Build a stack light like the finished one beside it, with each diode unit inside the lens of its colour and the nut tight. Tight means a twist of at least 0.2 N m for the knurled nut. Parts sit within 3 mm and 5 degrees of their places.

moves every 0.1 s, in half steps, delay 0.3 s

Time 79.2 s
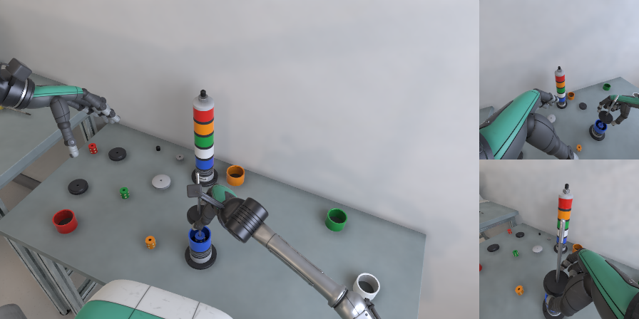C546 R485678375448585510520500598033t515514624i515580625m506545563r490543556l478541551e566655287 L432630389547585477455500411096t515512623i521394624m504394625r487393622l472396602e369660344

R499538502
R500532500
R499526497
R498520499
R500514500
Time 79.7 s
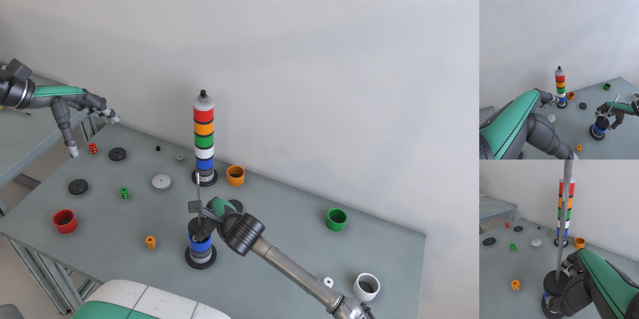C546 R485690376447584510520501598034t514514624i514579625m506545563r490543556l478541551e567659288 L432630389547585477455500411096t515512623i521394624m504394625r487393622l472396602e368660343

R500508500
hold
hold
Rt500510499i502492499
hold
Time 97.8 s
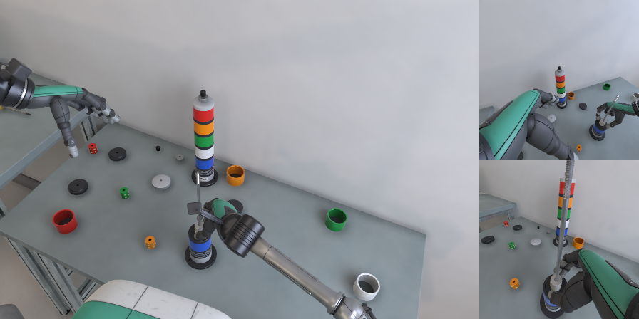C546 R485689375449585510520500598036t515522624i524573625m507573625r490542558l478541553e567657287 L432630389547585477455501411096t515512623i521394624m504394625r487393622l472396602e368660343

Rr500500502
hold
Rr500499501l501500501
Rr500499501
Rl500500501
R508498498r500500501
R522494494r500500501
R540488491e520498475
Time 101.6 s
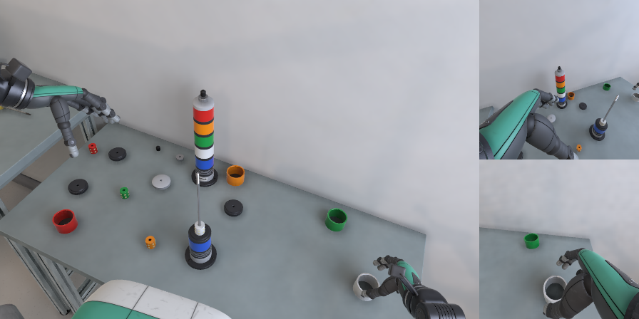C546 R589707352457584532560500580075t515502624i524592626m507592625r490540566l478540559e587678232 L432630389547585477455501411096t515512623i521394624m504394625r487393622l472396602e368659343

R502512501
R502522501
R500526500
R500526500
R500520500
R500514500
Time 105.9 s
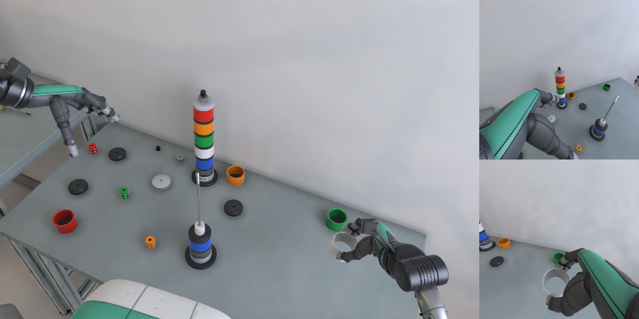C546 R565677358454585526549500587050t515514624i524580625m506579625r490542556l478542551e586668243 L432630389547585477455501411096t515512623i521394624m504394625r487393622l472396602e368659343

R431436514500490500500
R432440513500488500500
R430446512500490500500
R427444512502490501500
R427444512502490501500
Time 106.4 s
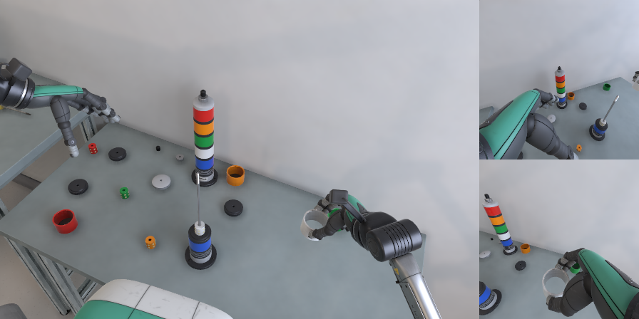C546 R546661362451585521541501591050t515514624i524580625m506579625r490542556l478542551e583659254 L432630389547585477455501411096t515512623i521394624m504394625r487393622l472396602e369660344

R429440513500490500500e466458540
R431438514500490500500
R429436513502490501500
R430442516502490501500
R431442517500490500500
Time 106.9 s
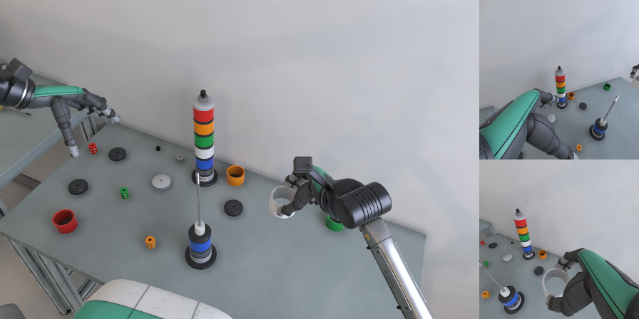C546 R528646365449585516532501595050t515514624i524580625m506579625r490542556l478542551e576650265 L432630389547585477455500411096t515512623i521394624m504394625r487393622l472396602e369660344

R431444517500490500500
R428448515500490500500
R422458514502492501500
R417468513e439470524
R418480516
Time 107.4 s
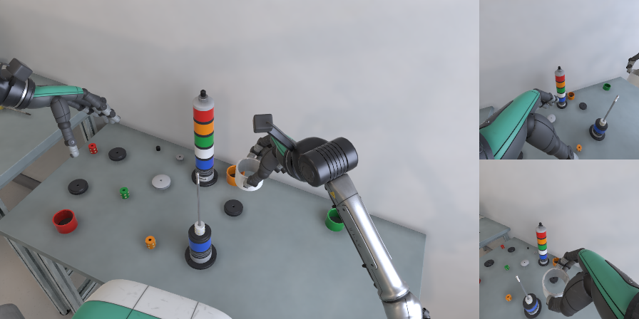C546 R509631370448585512523501597050t515514624i524580625m506579625r490542556l478542551e564640277 L432630389547585477455500411096t515512623i521394624m504394625r487393622l472396602e368660343

R422494517500500500500
R440520511
R463550503
R486574503
R496588502
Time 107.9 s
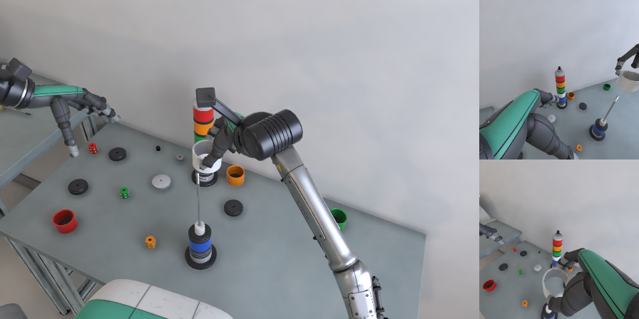C546 R488626374448585510520501598050t515514624i524580625m506579625r490542556l478542551e548633285 L432630389547585477455501411096t515512623i521394624m504394625r487393622l472396602e369660344

R501594503
R500594500e539526493
R499592497
R499590495
R500594496
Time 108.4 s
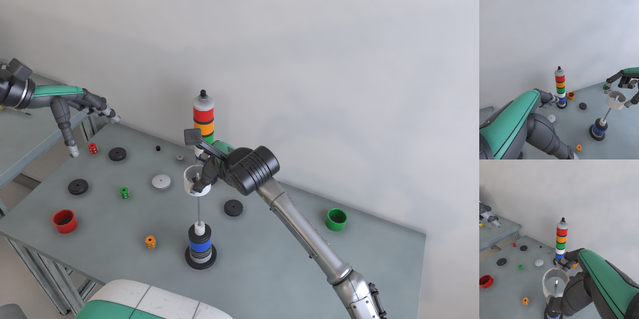C546 R485647375447584511520500598050t515514624i524580625m506579625r490542556l478542551e555640286 L432630389547585477455500411096t515512623i521394624m504394625r487393622l472396602e369660344

R501590498
R501582498e518522497
R500572496
R502558497
R501548498
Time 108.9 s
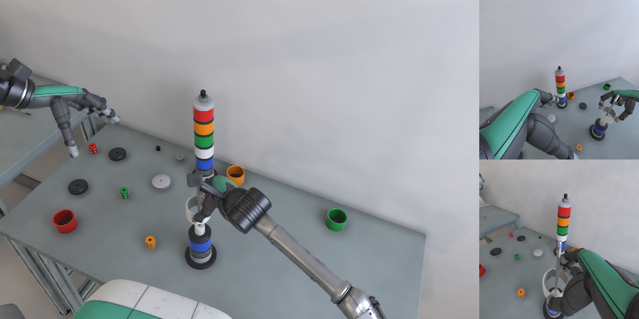C546 R485671375447584510520500598050t515515624i524580625m506579625r490542556l478542551e563647284 L432630389547585477455500411096t515512623i521394624m504394625r487393622l472396602e368660344

R500536500
R499524502
R499512502
hold
hold
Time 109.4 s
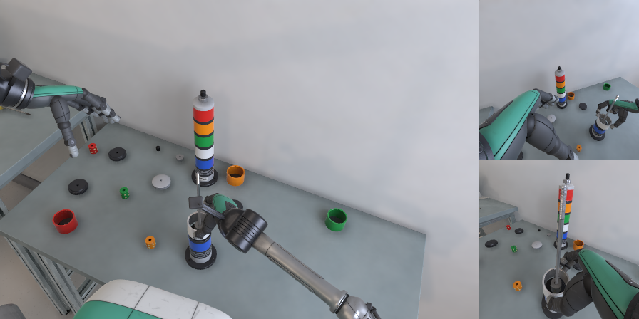C546 R485684374447584510520500598050t515515624i524580625m506579625r490542556l478542551e566651284 L432630389547585477455501411096t515512623i521394624m504394625r487393622l472396602e369660344

hold
R502500501499500497500
R502500501498500496500
R502502501
R500502500
R501504498
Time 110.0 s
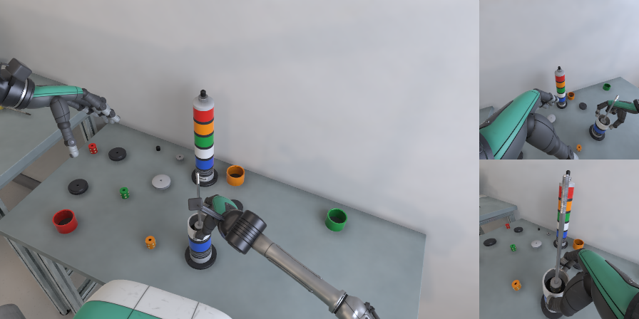C546 R485686375448585510520501598050t515515624i524580625m506579625r490542556l478542551e566652285 L432630389547585477455500411096t515512623i521394624m504394625r487393622l472396602e369660344

R501504498
R500504500
R500504500
hold
hold
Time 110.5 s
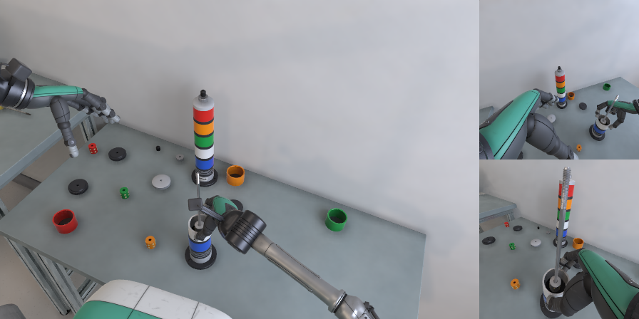C546 R486687375449585509520501598050t515515624i524580625m506579625r490542556l478542551e566652285 L432630389547585477455500411096t515512623i521394624m504394625r487393622l472396602e369660344

Rt499512499i499494500m501494499
hold
hold
R500502500
Rt501512498i499494499m500493499
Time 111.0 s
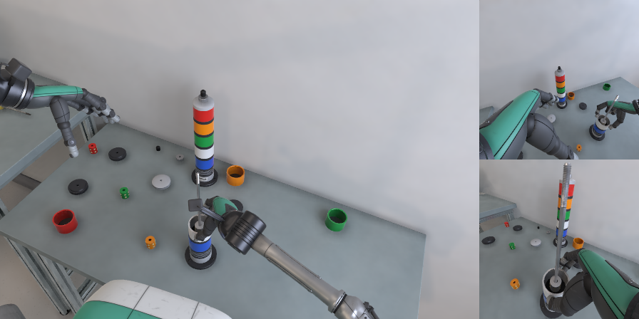C546 R486687375449585509520501598050t515515624i524580625m506579625r490542556l478542551e566652285 L432630389547585477455501411096t515512623i521394624m504394625r487393622l472396602e369660344

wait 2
Rt500506500i500497500m500497500
Rt499500500i500500501m500501500
Rt500499500i500501500m500501500
Rt500499500i500502500m500502500
Rt500498500i500502500m500502500
Rt500498500i500503500m500503500
Rt500491500i500508500m500508500r500499504l500499503
Rt500487500i500513500m500513500
Ri500510500m499510500r501497507l501497506
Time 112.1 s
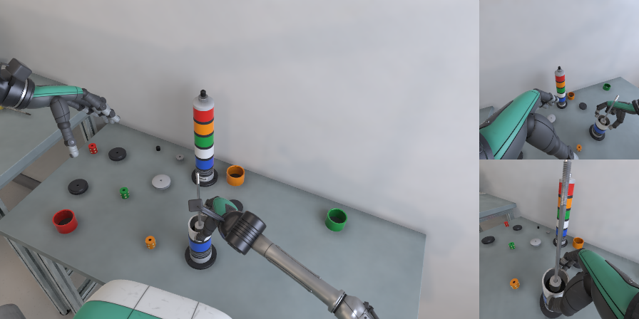C546 R486688375449585509520501598052t514514624i524581626m507580625r489543556l478542551e566652285 L432630389547585477455500411096t515512623i521394624m504394625r487393622l472396602e369660344

Rt501494500r501499506l501498506
Rr500499505
Rr500500503
hold
hold
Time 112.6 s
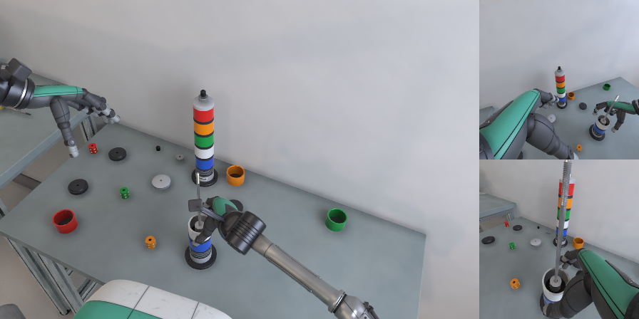C546 R486688375449585509520501598078t515500624i524593626m506593625r490540564l479539558e566652285 L432630389547585477455501411096t515512623i521394624m504394625r487393622l472396602e369660344

R515498495
R530498492
R547496491
R555496493e526506469
R563498503500504500500
R566502518500508500500
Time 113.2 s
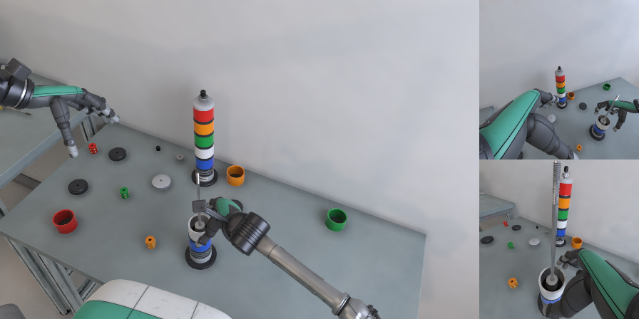C546 R489688374449585510520501598078t515500624i524594626m506593625r490540566l479539559e568653283 L432630389547585477455501411096t515512623i521394624m504394625r487393622l472396602e369660344

R560508540500514500500
R551516559500518500500
R545518569502520501500
R544518571502520501500
R535520570502522501500e476502532
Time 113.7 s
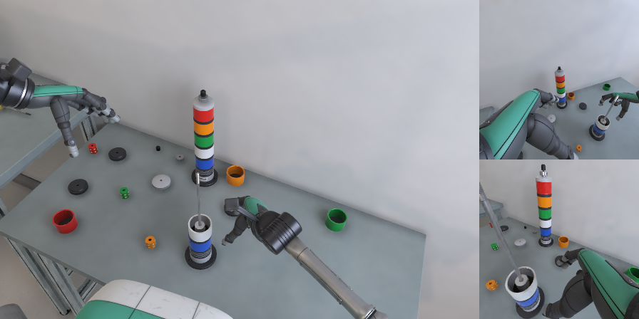C546 R505688377449585513526501597079t515500624i524594626m506593625r490540566l479539559e573656278 L432629389547585477455501411096t515512623i521394624m504394625r487393622l472396602e369660344

R521526566502520501500
R502530562503514499500
R490538559
R478540552
R473540542
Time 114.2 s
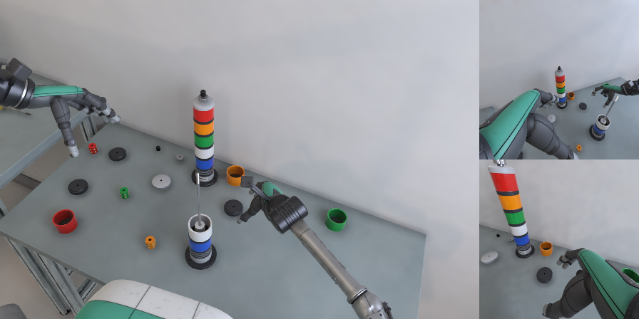C546 R514693394451585521541501591079t515500624i524594626m506593625r490540566l479539559e568658287 L432630389547585477455501411096t515512623i521394624m504394625r487393622l472396602e369660344

R471536534
R474530528
R481522524
R487514518
R492506509
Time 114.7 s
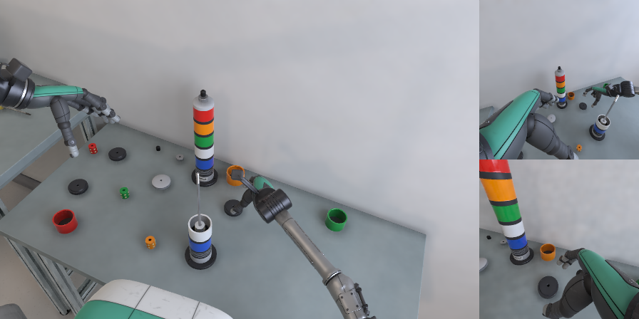C546 R510703409452585523545501590079t515500624i524594626m506593625r490540566l479539559e559663297 L432630389547585477455500411096t515512623i521394624m504394625r487393622l472396602e369660344

R496502502
hold
R501498498
hold
Rt500498500i499502500m500495499
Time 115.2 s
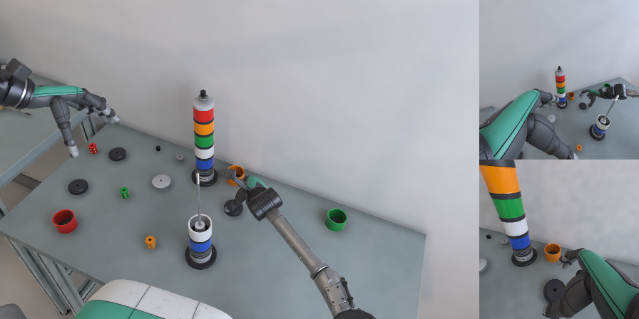C546 R507707413452585524545500589079t515500624i524594626m506593625r490540566l479539559e555665301 L432630389547585477455500411096t515512623i521394624m504394625r487393622l472396602e369660344

Rt500495500i496506500m499474491
Rt500491500i493509499m499459474
Rt500490499i493509498m500460460
Rm501477461
Rm501492477
hold
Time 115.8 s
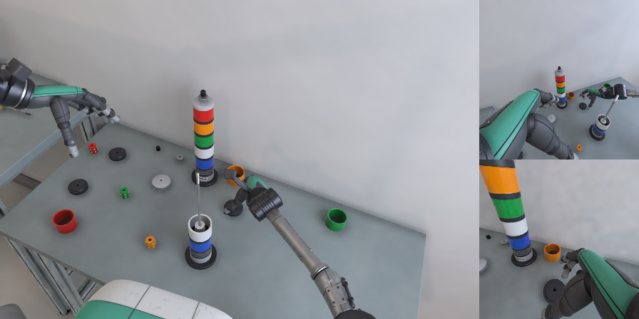C546 R507707412452585524545500589072t515493624i519602625m505558607r490540566l479539559e555665301 L432630389547585477455500411096t515512623i521394624m504394625r487393622l472396602e369660344

Rm500500497
R500500500t500507501i500497501
R500502500t500513502i500492502
R498506499t500514501i500489501
R498510499t500505500i500488500
R498512499t500503500i500496500
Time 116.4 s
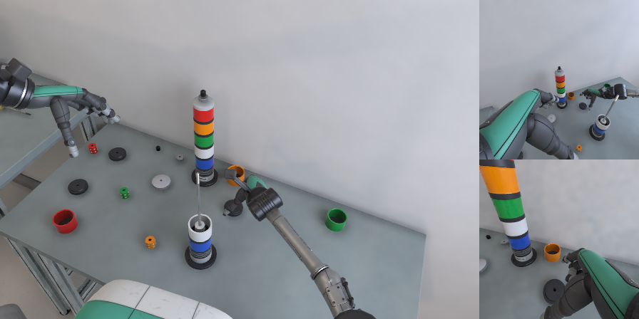C546 R507707413452585524545500589070t515490623i516605624m506544575r490540566l479539559e555665301 L432630389547585477455500411096t515512623i521394624m504394625r487393622l472396602e369660344

R499514502i499499500
R499518502t500508500i500495501m500500499r500500499
R500520500t500501500i500498500r500501500
R500520500t500502500i500496500
R500522500t500498500i500501500r500500501
